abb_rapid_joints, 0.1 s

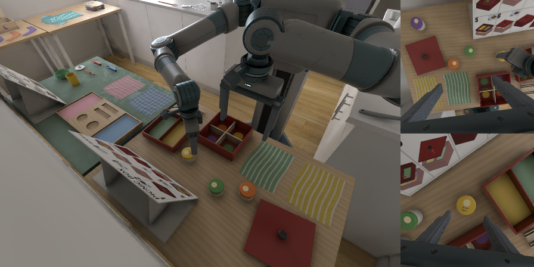R joints 77 25 -81 89 -101 94 -77, 650 -111 94, -1 0 -100, -65 -76 1, 84. L joints 98 23 -79 88 -83 104 -114, 638 90 315, 0 0 -100, 0 -100 0, 128. Torso joints 670. Base. Camera 1022 235 722, -52 -42 -75, -61 79 -3
T_ROB_R: MoveAbsJ [77.5,25.3,-81.0,88.6,-101.1,93.5,-77.4], vmax, fine, tool0;
T_ROB_R: g_MoveTo 83.9;
T_ROB_L: MoveAbsJ [98.2,22.7,-79.2,87.6,-83.0,104.2,-113.5], vmax, fine, tool0;
T_ROB_L: g_MoveTo 128.0;
Set_torso [670.3];
Set_base [0.0,0.0,0.0];

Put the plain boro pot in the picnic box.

T_ROB_R: MoveAbsJ [76.5,24.7,-81.3,84.6,-102.6,92.0,-76.0], vmax, fine, tool0;
Set_base [-0.1,-0.1,0.0];
